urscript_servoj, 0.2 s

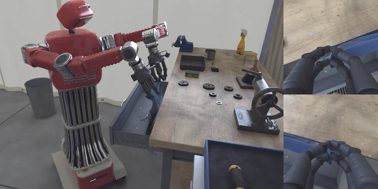R joints 97 -15 -59 41 71 -81 79, 661 199 269, 23 43 -88, 89 -46 0, 0, tips 18 -4 147, 18 6 148, -18 6 148, -18 -10 148. L joints 130 63 -109 116 -92 87 -17, 519 344 265, 31 13 -94, 39 -92 0, 0, tips 18 4 148, 18 -6 149, -18 -8 147, -18 6 147. Torso joints 330. Camera 1447 -352 744, -76 47 -45, 52 85 1
servoj([1.6897, -0.2542, -1.0357, 0.7181, 1.2320, -1.4083, 1.3835]) # right
rq_move(255) # right
set_thumb([0.018, -0.004, 0.147]) # right
set_index([0.018, 0.006, 0.148]) # right
set_middle([-0.018, 0.006, 0.148]) # right
set_ring([-0.018, -0.010, 0.148]) # right
servoj([2.2738, 1.1041, -1.9073, 2.0232, -1.6049, 1.5262, -0.2881]) # left
rq_move(255) # left
set_thumb([0.018, 0.004, 0.148]) # left
set_index([0.018, -0.006, 0.149]) # left
set_middle([-0.018, -0.008, 0.147]) # left
set_ring([-0.018, 0.006, 0.147]) # left
set_torso([0.330])

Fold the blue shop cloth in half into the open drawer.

servoj([1.6914, -0.2887, -1.0145, 0.6378, 1.2271, -1.3297, 1.3324]) # right
set_thumb([0.018, 0.013, 0.138]) # right
set_index([0.018, -0.019, 0.134]) # right
set_middle([-0.018, -0.018, 0.134]) # right
set_ring([-0.018, 0.015, 0.135]) # right
servoj([2.2613, 1.1049, -1.9064, 1.9689, -1.6151, 1.5169, -0.3416]) # left
rq_move(254) # left
set_thumb([0.018, -0.014, 0.138]) # left
set_index([0.018, 0.022, 0.133]) # left
set_middle([-0.018, 0.015, 0.134]) # left
set_ring([-0.018, -0.018, 0.133]) # left
